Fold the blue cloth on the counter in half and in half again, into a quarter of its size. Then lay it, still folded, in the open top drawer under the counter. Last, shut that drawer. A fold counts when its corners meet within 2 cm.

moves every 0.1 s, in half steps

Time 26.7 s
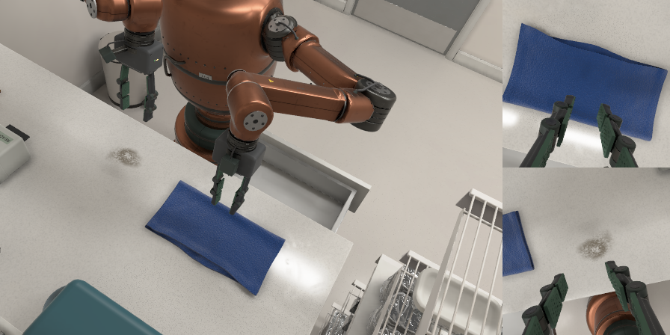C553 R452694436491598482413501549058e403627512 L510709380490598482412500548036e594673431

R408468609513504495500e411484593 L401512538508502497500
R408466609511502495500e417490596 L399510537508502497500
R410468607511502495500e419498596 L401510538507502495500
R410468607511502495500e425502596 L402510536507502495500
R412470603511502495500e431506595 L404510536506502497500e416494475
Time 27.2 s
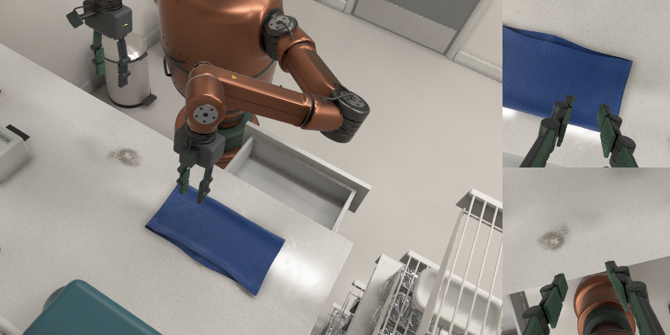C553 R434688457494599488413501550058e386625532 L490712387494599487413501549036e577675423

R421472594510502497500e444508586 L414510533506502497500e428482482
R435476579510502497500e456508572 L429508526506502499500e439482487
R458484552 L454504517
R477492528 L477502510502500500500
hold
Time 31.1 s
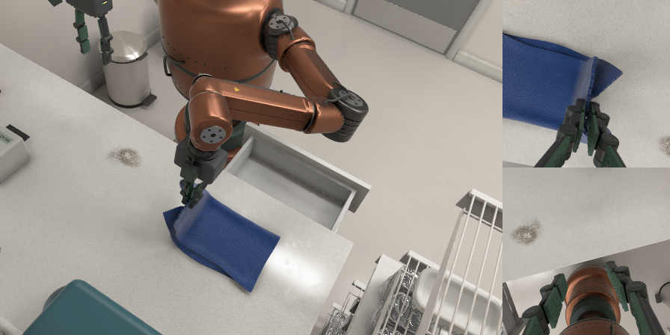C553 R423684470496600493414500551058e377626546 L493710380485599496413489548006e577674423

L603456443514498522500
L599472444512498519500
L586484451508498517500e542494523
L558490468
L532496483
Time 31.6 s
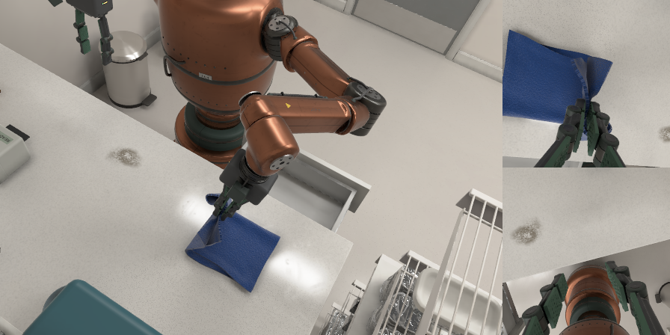C553 R423684470496600493414500551058e377627546 L511704369472596503415474546006e587673428

L511498495502500502500
hold
hold
hold
hold
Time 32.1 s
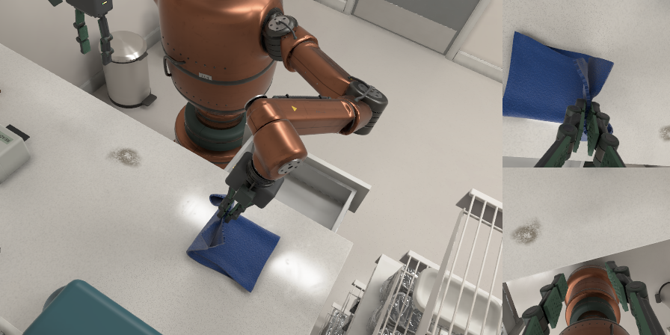C553 R423684470496600493414500551058e377626546 L513704369472596504415473545006e588673428

hold
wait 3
L521512488501498506500
L541526476505498513500
L562540465508498519500
L571548459510498523500
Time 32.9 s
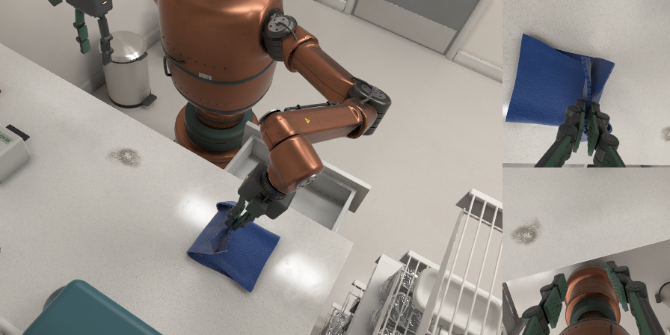C553 R423684470496600493414500551058e377627546 L519708365465594507417466544006e591674429

L573558460510498519500
L569564461506498515500
L560572466503498508500
L551576471
L543570476
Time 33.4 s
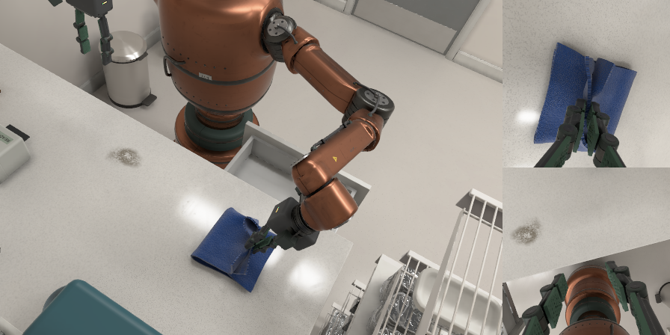C553 R423684470496600493414500551058e377627546 L531722357457590510420457542006e596680431

L532556481
L519536490
L511518495
hold
hold
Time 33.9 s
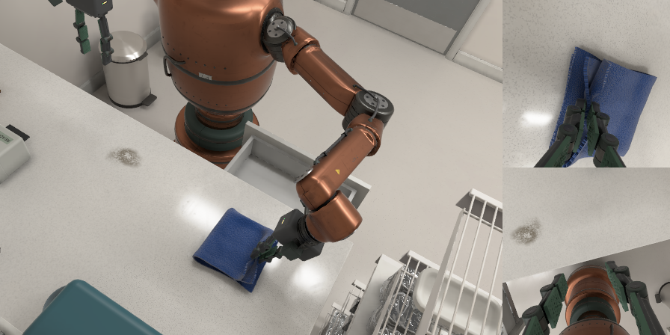C553 R423684470496600493414500551058e377626546 L535728355458590509419458541006e597682431

hold
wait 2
L502500500502496500500
L506500499502494500500
L506500497502494500500
hold
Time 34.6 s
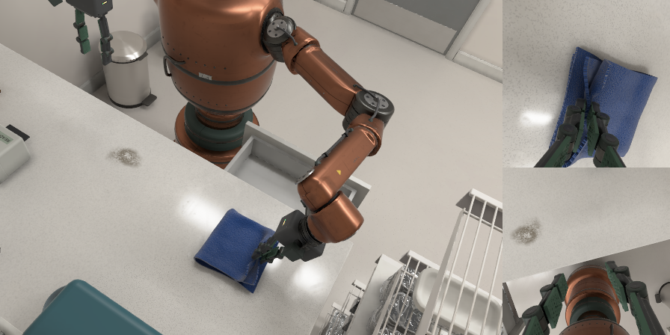C553 R423684470496600493414500551058e377626546 L536728355458590509418458539006e597682431

hold
hold
L500498502498498500540
L500498502498498500540
L502496500498498500540
L508494497500500500538
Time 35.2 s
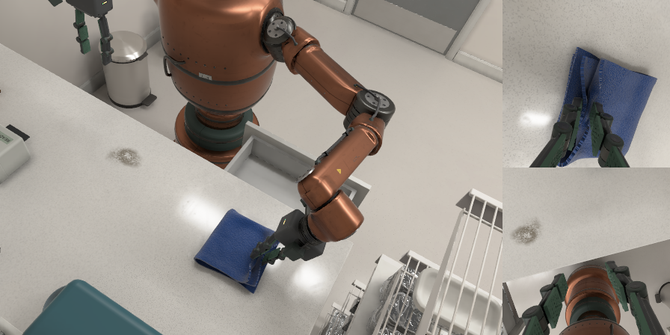C553 R423684470496600493414500551058e377627546 L536728355458590508418458538018e598682432

L519492490e494490497
L530486483500500498500
L539468478497502488500
L541446476492506477500
L527426489492508467500
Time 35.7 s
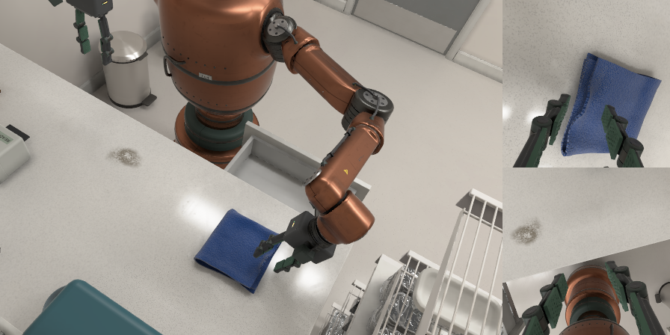C553 R423684470496600493414500551058e377626546 L541724352462592507416462540050e595679430

L508416505490510463500
L481416524490510461500
L460426538490510459500
L442446548490510459500e467468492
Re502498500 L436464549490510461500e471464493
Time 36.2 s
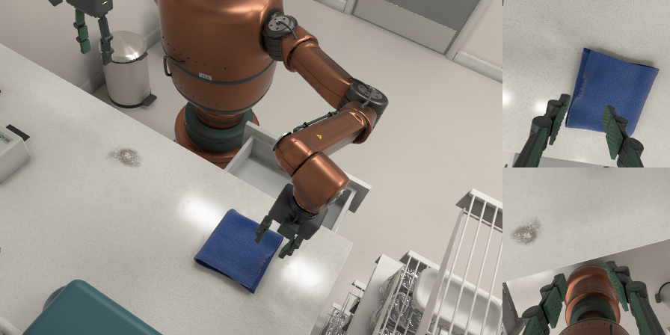C553 R423684470496600493414500551058e377626546 L538709356488599503413488547050e588673428

L453480539493506473500e478468496
Le490484499
L491498509
hold
hold
